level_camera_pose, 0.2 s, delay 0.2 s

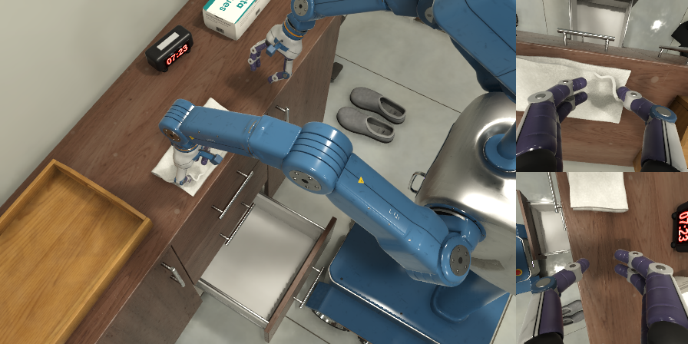R -6 1070 820, -47 88 -12, -73 -31 61, 36, tips 0 -27 145, 12 26 147, -12 26 146. L -182 1101 550, -3 100 4, -46 2 -89, 43, tips 0 31 145, 12 -30 146, -12 -29 147. Camera 1955, -2 90 44, 100 2 0
R498767455453588488427469561036t500500500i500500500m500500500 L454775387497600504454502411043t500500500i500500500m500500500

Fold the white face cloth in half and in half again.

Ri500501500m500501500 L446772388500600509448507415042
